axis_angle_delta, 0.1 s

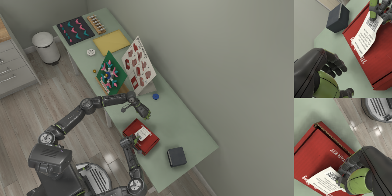R 550 -13 962, 83 29 -47, -45 -13 -88, 0, tips 15 42 124, 21 52 125, 3 52 125, -12 48 122, -28 49 110. L 669 105 982, 20 5 -98, -21 98 0, 36, tips 15 -21 124, 21 -72 125, 4 -72 125, -13 -74 122, -27 -75 109. Base. Camera 224 -346 2444, 34 34 -88, 82 -57 10

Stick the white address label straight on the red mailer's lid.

right position: 0.0 0.0 0.0; thumb: 0.1 1.2 -0.5; index: -0.1 -0.8 -0.3; middle: 0.1 -0.5 -0.2; ring: 0.0 0.0 0.0; little: 0.0 0.0 0.0
left position: -0.3 -0.8 -0.2; rotation: -0.88 -0.19 0.43 0.6; gripper: 3.7; thumb: 0.0 0.0 0.0; index: 0.0 0.0 0.0; middle: 0.0 0.0 0.0; ring: 0.0 0.0 0.0; little: 0.0 -0.1 0.0
base: 0.0 0.0 0.0
